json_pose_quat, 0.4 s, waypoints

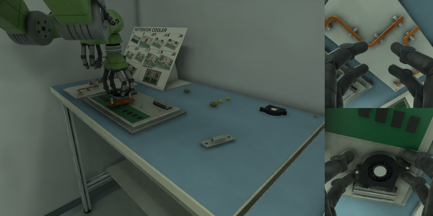R 415 223 26, 2 -1 -100, -24 97 -2, 62, tips 18 -39 146, 18 39 146, -18 42 147, -18 -44 147. L 408 424 105, 0 0 -100, 70 71 0, 29, tips 18 23 146, 18 -22 147, -18 -23 146, -18 23 146. Base. Camera 36 -497 283, 59 70 -39, 76 -65 -1
{"right": {"position": [0.415, 0.223, 0.026], "rotation": [0.009, -0.121, 0.993, -0.007], "gripper": 0.062, "thumb": [0.018, -0.039, 0.146], "index": [0.018, 0.039, 0.146], "middle": [-0.018, 0.042, 0.147], "ring": [-0.018, -0.044, 0.147]}, "left": {"position": [0.408, 0.424, 0.105], "rotation": [0.002, -0.380, -0.925, -0.001], "gripper": 0.029, "thumb": [0.018, 0.023, 0.146], "index": [0.018, -0.022, 0.147], "middle": [-0.018, -0.023, 0.146], "ring": [-0.018, 0.023, 0.146]}, "base": [0.000, 0.000, 0.000]}

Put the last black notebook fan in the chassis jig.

{"right": {"position": [0.415, 0.222, 0.037], "gripper": 0.066, "thumb": [0.018, -0.041, 0.146], "index": [0.018, 0.042, 0.147], "middle": [-0.018, 0.041, 0.147], "ring": [-0.018, -0.040, 0.147]}, "left": {"position": [0.413, 0.415, 0.105], "rotation": [0.002, -0.338, -0.941, 0.000], "index": [0.018, -0.023, 0.147], "middle": [-0.018, -0.022, 0.146]}}
